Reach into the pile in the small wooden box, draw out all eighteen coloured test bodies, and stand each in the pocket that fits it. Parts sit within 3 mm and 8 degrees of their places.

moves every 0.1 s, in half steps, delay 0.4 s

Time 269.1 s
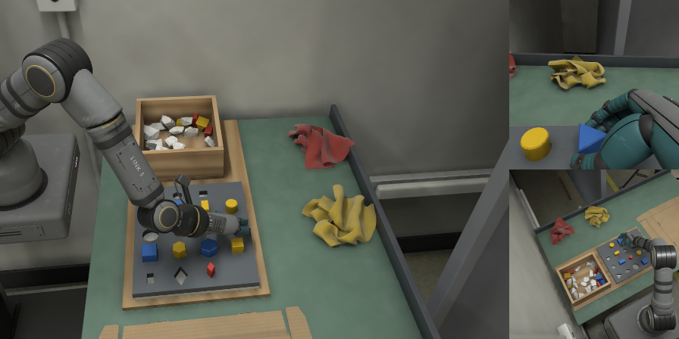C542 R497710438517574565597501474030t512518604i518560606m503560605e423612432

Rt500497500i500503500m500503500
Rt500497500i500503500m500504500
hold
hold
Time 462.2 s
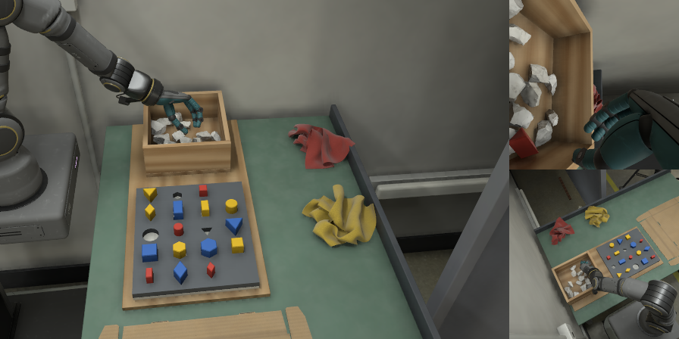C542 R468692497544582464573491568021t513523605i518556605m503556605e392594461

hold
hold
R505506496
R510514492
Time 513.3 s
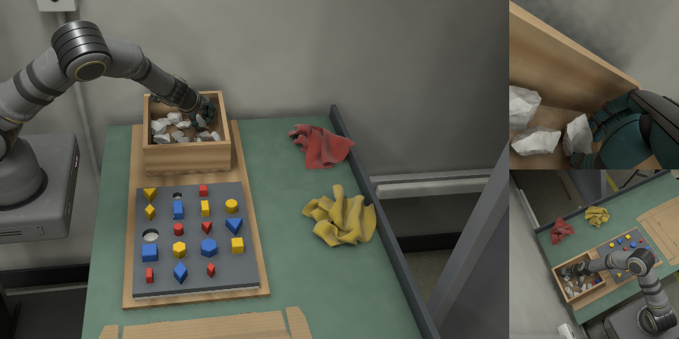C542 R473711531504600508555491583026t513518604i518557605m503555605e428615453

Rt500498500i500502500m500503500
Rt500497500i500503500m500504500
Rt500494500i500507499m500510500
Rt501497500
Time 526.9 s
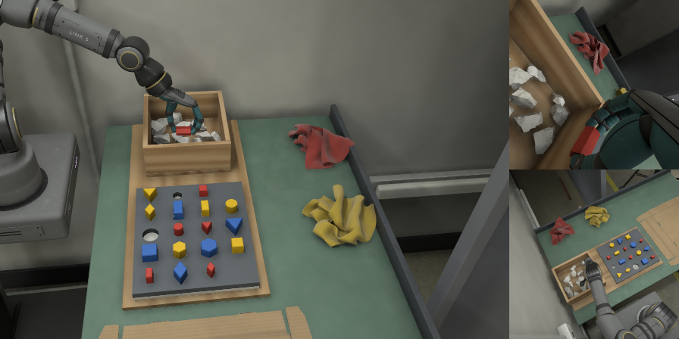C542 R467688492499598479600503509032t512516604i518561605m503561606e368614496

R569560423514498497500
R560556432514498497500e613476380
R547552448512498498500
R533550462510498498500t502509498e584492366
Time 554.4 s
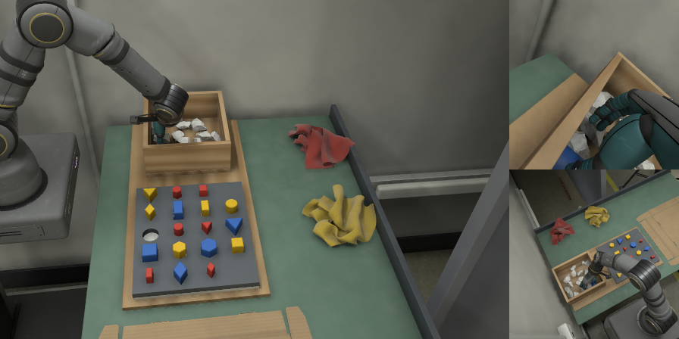C542 R448706503486599493485505599051t512508605i517572605m503572605e412602460

R501516485t500499499
R500514489504502500500e514508486
R500514494t500498500
R500512496503502501500
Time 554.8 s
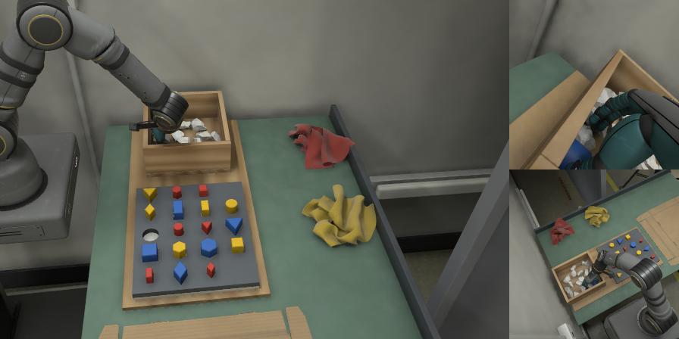C542 R448708499486599496487502599051t512508605i517572605m503572605e413603458

hold
R501508497
R501506497500500500500
R501506497m500500502
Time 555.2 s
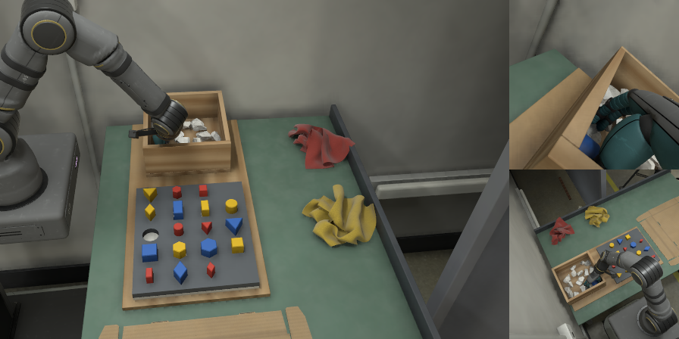C542 R448710498486599499488499599053t512507604i517572605m503572605e415604456

hold
hold
R503508497
R503512497
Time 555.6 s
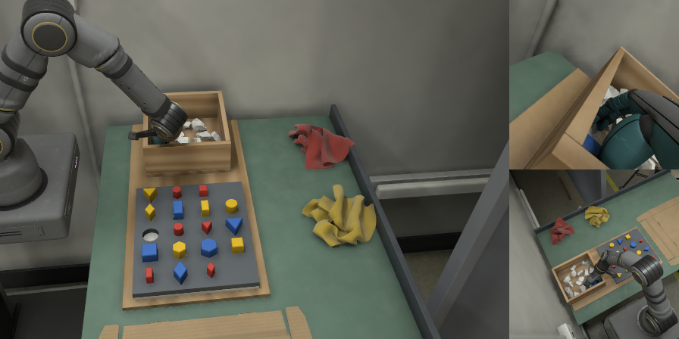C542 R448710498486599500488498599053t512507604i517572605m503572604e415604455

Rt501500500
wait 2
Rt500503500i500498500m499497501
Rt500505500i500496500m499495501
hold
Rt500505500i500495500
R502510495t500504500i500495500
Rt500504500i500495500
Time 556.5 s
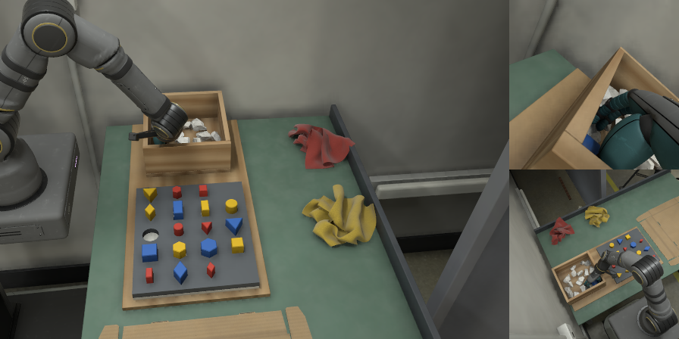C542 R448710498486599501488497599052t513507604i517572605m504572605e416604455

Rt499499500i500495500m499500501
Ri500495500
Ri500494500
Rt500499500i501494500m499500501
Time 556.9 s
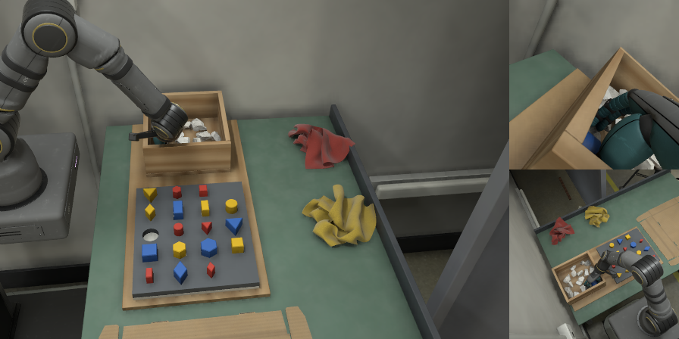C542 R448710498486599502488497599045t513512605i517567606m504571605e416604455

Ri501494500
Ri500494500
hold
Rt500505500i500498499m499499501
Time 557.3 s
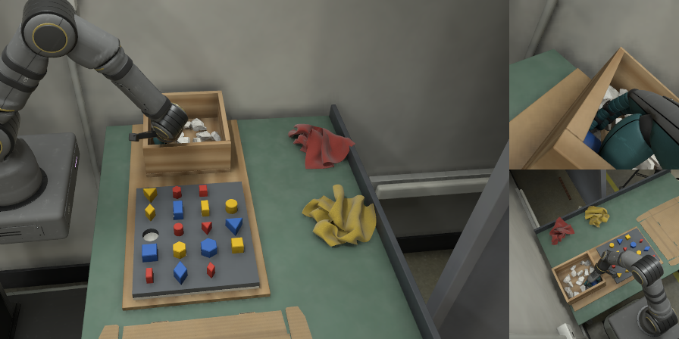C542 R448710498486599502488497599042t513512605i517560606m504573604e416604455

Rt501510499i500496498m499497501
Rt501512499i500495498
Ri499493498m499496501
Ri499492498
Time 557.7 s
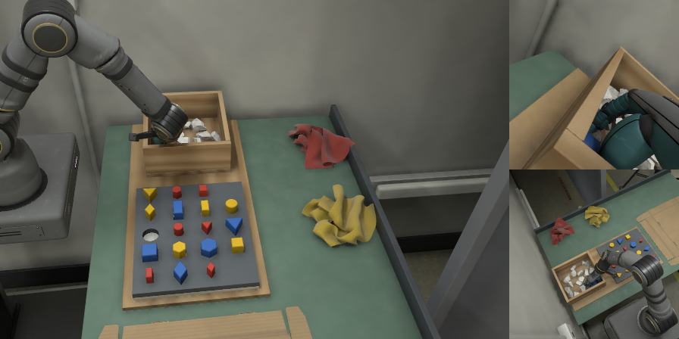C542 R448710498486599501488497599040t512511605i518554606m504573604e416604455

hold
hold
R502506499
R502500499
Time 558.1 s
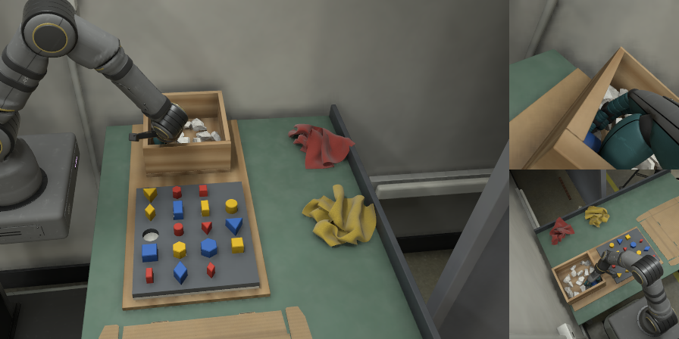C542 R448710498486599501488497599037t512514605i518555605m504573604e416604455

R502496499
R504492499
R504490499t501510499i500491498m500496500
R504486500t501508499
Rt501505499i500493498m500499500
R504492499t501503499i500494498m500501500
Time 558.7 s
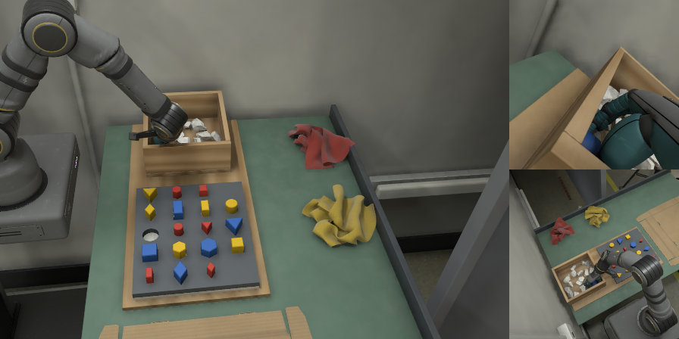C542 R448710498486599501488497599037t512514605i517555605m504572605e415604455

hold
Rt501505499i500495499
Ri499496499
hold
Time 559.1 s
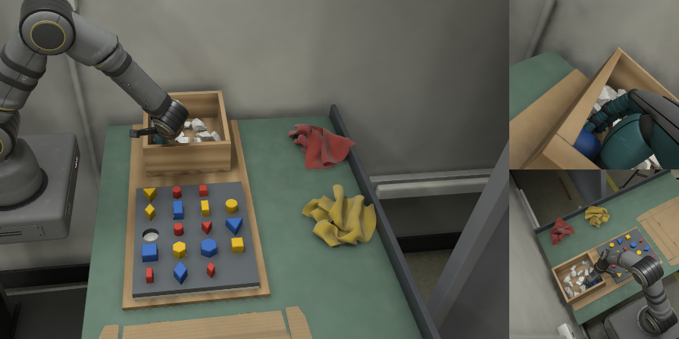C542 R449708498486599500488498599035t512514605i518555606m504568605e414603456

hold
R509498501500498500500
R520498503500496500500
R529500504500494500500
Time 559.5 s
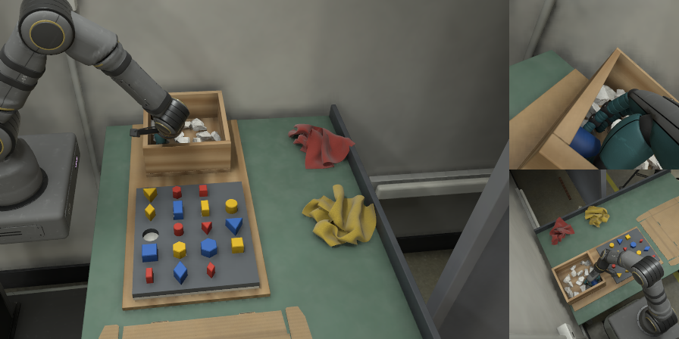C542 R449708498486599500488499599036t512513604i518555606m504569605e414603456

R534500506500494500500
R534502506500492500500
R534502506500492500500
R530504506
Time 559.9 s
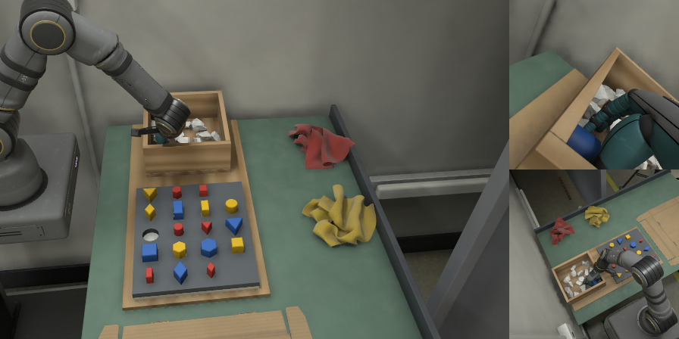C542 R450708498486599500487499599036t512513604i517555605m504569605e415604456

R525506503500496500500
R516506503
R509506501
R504504500
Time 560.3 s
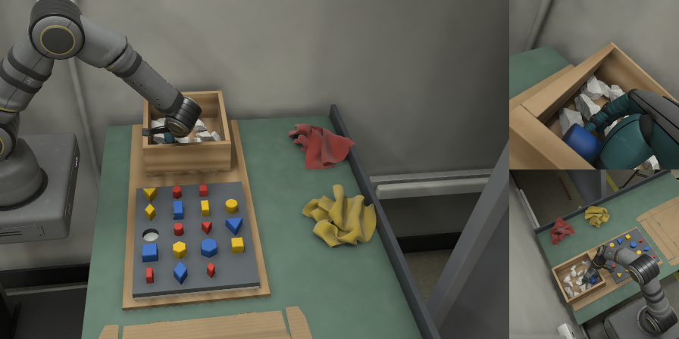C542 R455708499485599499483499599036t512513604i517555605m504569605e418606457

hold
hold
hold
R497500497497492499500
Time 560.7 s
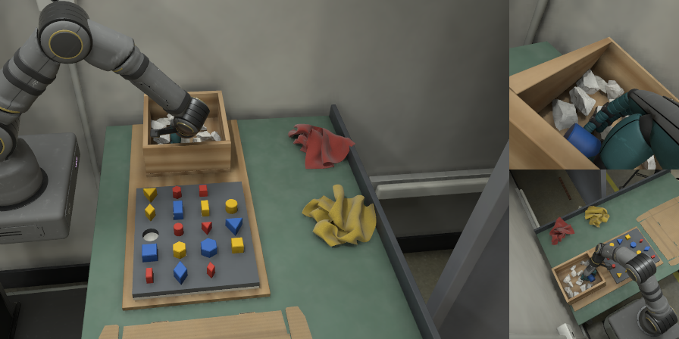C542 R458709500485599499482499598036t512513604i517555605m504569605e420609458

R492498497492484497500
R488498496490476495500
R489498498488474496500
R489500498488476496500
R490500497488478496500
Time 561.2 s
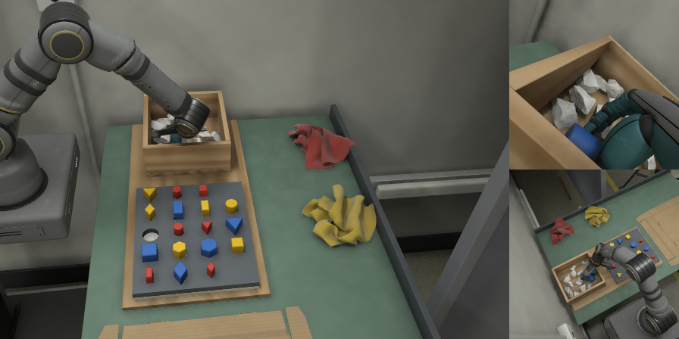C542 R458710500486599498481499598036t512513604i517555605m504569605e421609458

hold
R497500497495490498500
hold
hold
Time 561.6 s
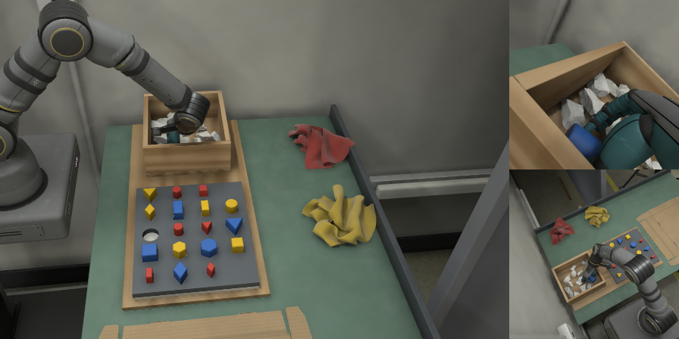C542 R457710499488599491469505595036t512513604i517555605m504569605e420609460

hold
hold
hold
Rt500503500i500497499
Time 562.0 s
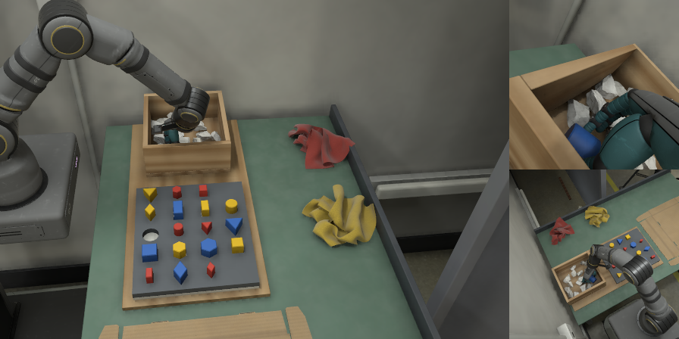C542 R456710499491599487463509592036t512513604i517555605m504569605e419609461

Rt500499500i500499500
Ri500501500m500501500
Rt500498500i500502500m500502500
Rt500498500i500503500
Ri500502500m500501500
Rt500501500i500506500m500499500
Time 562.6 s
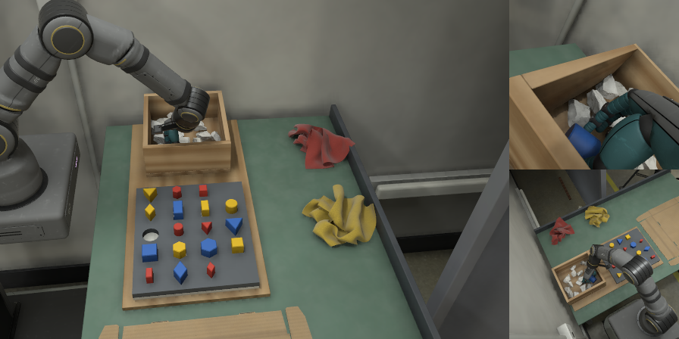C542 R456710499491599486462509592037t512512604i518555605m504569605e419609462

Rt501501500i500509500m500497500
Rm500496500
hold
hold
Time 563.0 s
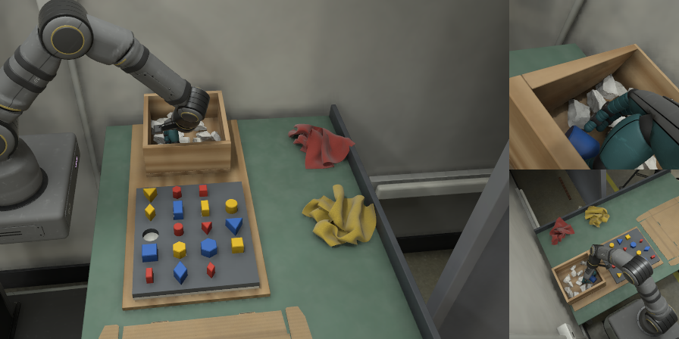C542 R456710499491599486462509592041t512511604i518558606m504571605e419609462

R502500499493500511500
R504500500489500521500
R509500501484498532500
R510500503481498535500
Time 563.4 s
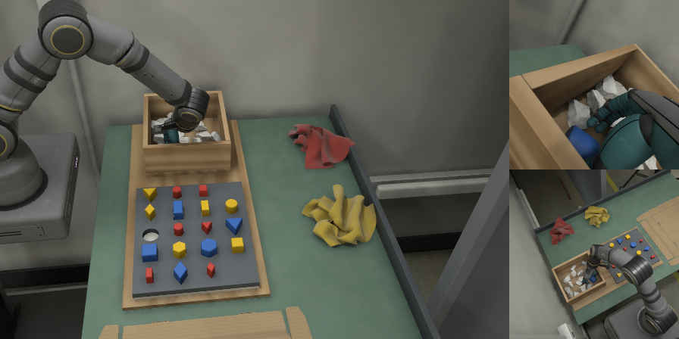C542 R456710499491599486462509592043t513511604i518566606m504567605e419609462

R510502503478498538500
R509504501478498538500
R509506501479498540500
R509508501478498538500e536578533
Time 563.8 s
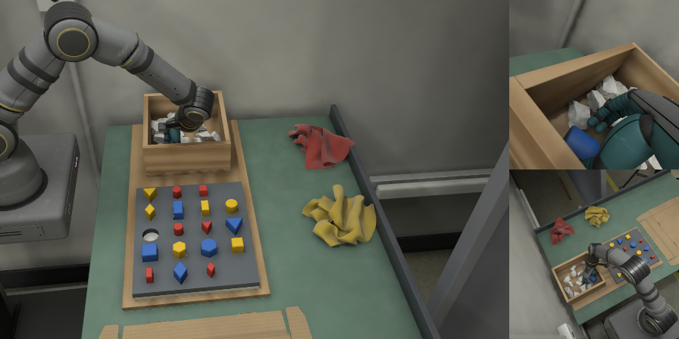C542 R456710499483597482461510592043t513511604i518567606m504567605e422612463

R509510501480498537500
R505510502481498535500
R504508500486498526500
R502504499
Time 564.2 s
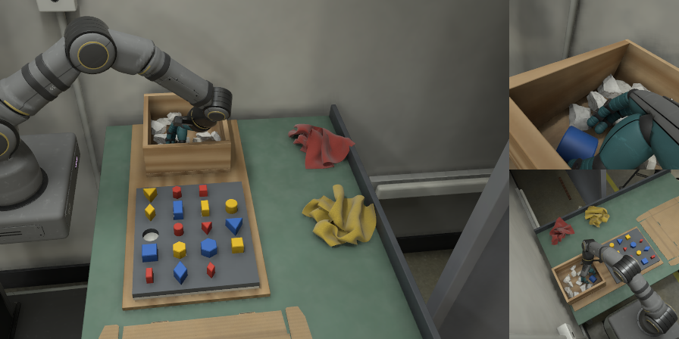C542 R457710499464589471458512590043t513511604i518567606m504567605e428621468

hold
hold
hold
hold
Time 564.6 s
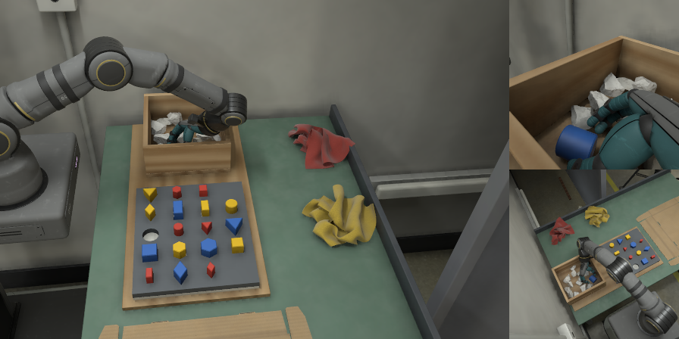C542 R458711499449577462455513588043t513511604i518567606m504567605e433633472

R499500498
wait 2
R499500498
hold
R499500498t500505501i500495500m500496501
hold
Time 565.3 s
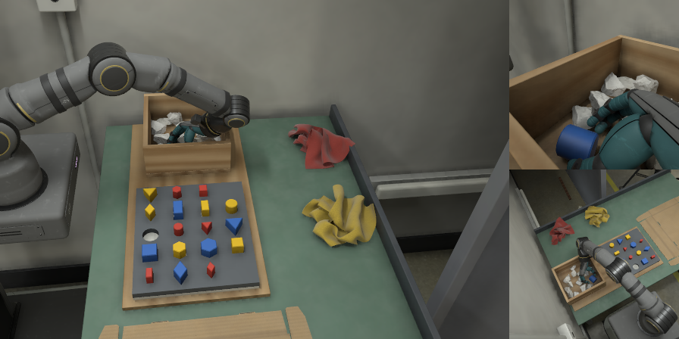C542 R458711499447575461454513588043t513511604i518567606m504567605e434635472

Rt500505500i500494500m500495500
Rt500505500i500494500m500494500
Rt500505500i500494500m500494500
Rt500500499i500499500m500495500
Rt500504499i500497499m500500499
Rt500509498i500495499m500499499
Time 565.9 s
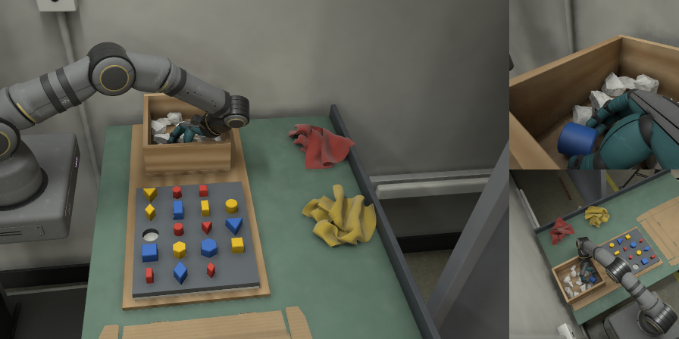C542 R458711499447575461454513588035t513515605i518562606m504563606e434635472

Rt501514498i500493498
Rm500497499
Ri500492498m500496499
hold
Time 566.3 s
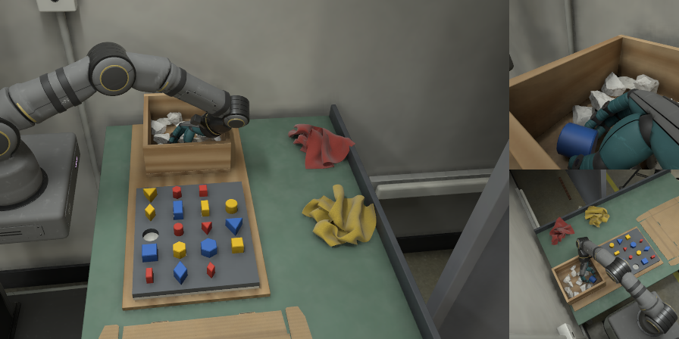C542 R458711499447575461454513588032t513515605i518559606m504559606e434635472

hold
hold
hold
R499498498
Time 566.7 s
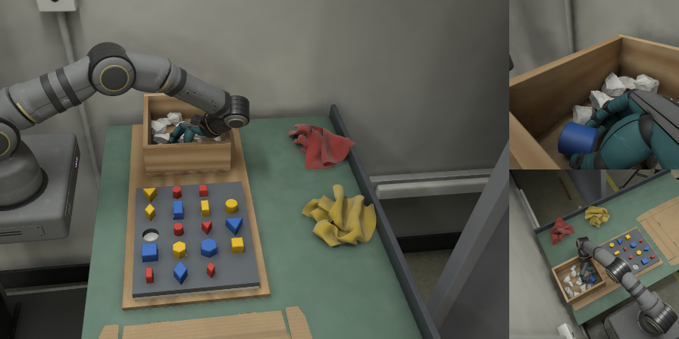C542 R458711499447575461454513588030t513517605i518559605m504560605e434635472

hold
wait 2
R499496498
R501490497
R502484499
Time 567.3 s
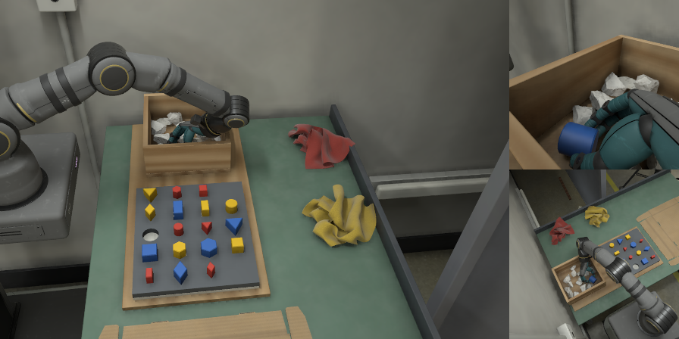C542 R457711499447575461454513588030t513517605i518559605m504560605e433635472

R503480501
R503480503
R504482505
R503486503
hold
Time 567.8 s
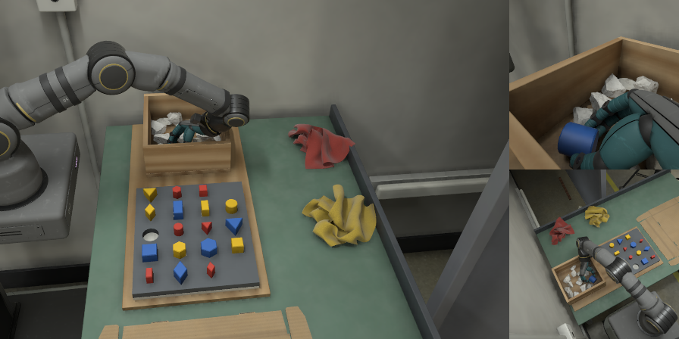C542 R458710499447575461454513588030t513517605i518559605m504560605e433635472

hold
hold
hold
R498488501
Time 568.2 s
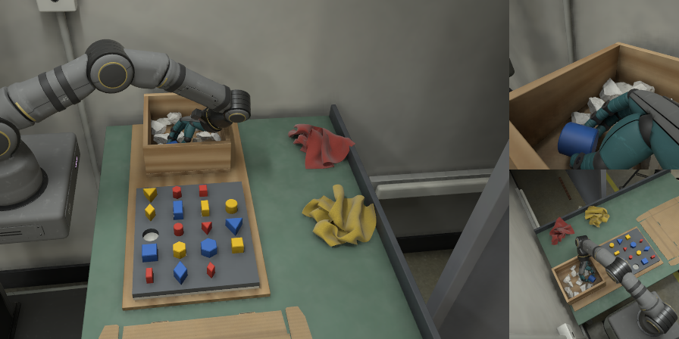C542 R458708500447575461454513588030t513517605i518559605m504560605e433634472

R499476503
R500452504504498494500
R503434501509494490500
R505418492517488483500
R508412482523484476500
R513410472528482472500t502512497i499491498
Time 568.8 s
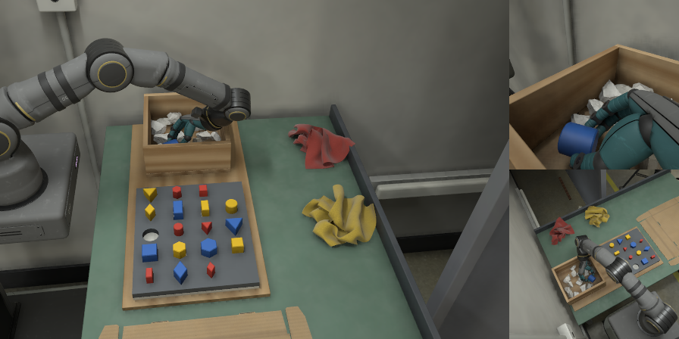C542 R458706500447575461454513588030t513517605i518559605m504560605e433633472

R517412466531480469500
R519428461532480471500
R520444456533478475500
R518462452534478477500
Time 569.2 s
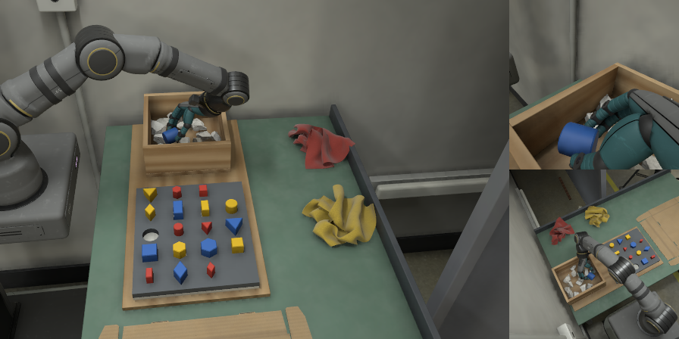C542 R459697500453580463451511587030t513517605i518559605m504560605e429624470

R517472449536476478500
R516482445537476480500
R514488441535476480500
R512496436536476482500
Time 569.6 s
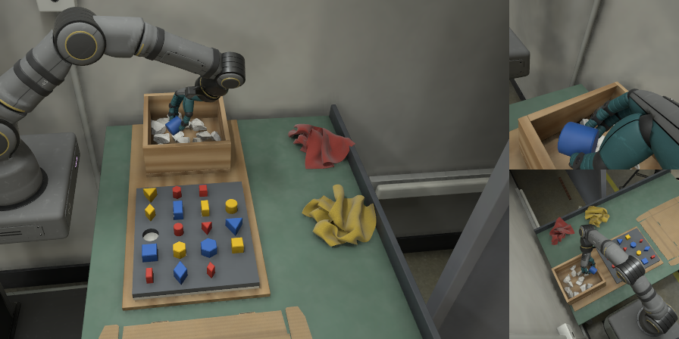C542 R462684494471593475443504582030t513517604i518559605m504560605e423614465

R509502433536476482500
R506506431536474482500
R504510430536474482500
R500516427536474482500
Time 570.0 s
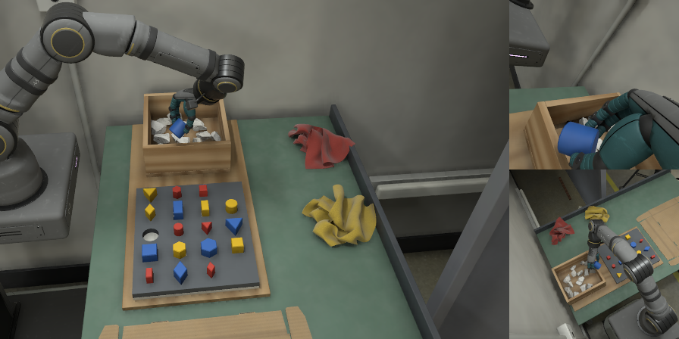C542 R465681487485598491433496574030t513517604i518559605m504560605e421609459

R496522422536474482500e503500452
R491524420536474482500
R485526420534474483500
R480528418535474480500
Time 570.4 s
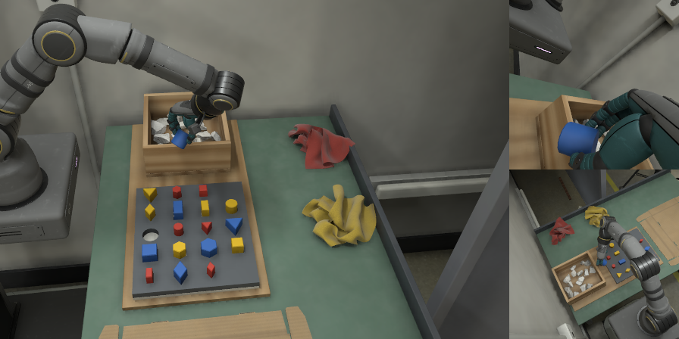C542 R467682477494599509423490563030t513517604i518559605m504560605e420608453

R474532414535474480500
R472534408535476480500
R468536405535476480500t500511498m500496498
R465536402535478480500
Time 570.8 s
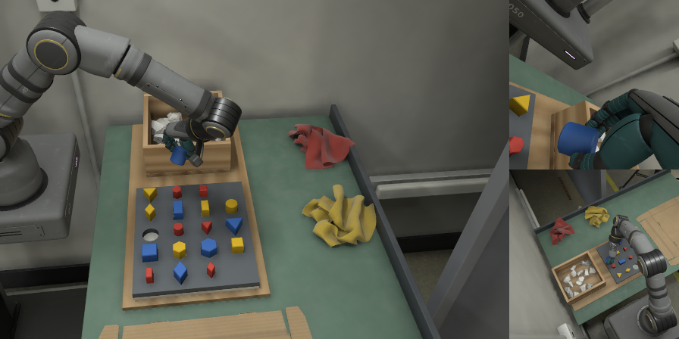C542 R466685466501596528414486550030t514517604i518559605m504560605e421608446

R462536399537478480500
R457540397537480480500
R455544397538482481500
R460550410533484485500
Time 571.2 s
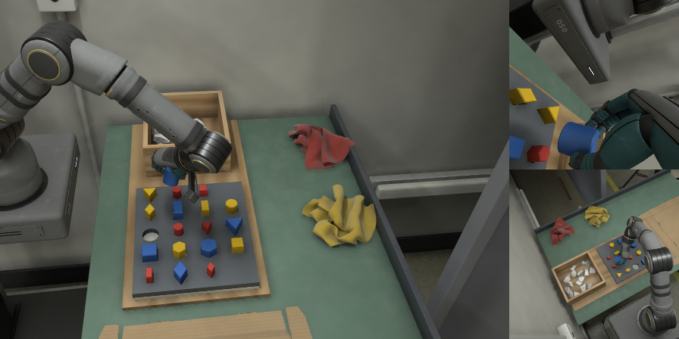C542 R462690453506589546407488535030t514517604i518559605m503560605e421609439

R469552430525488488500
R481548456516492492500
R490538478
hold
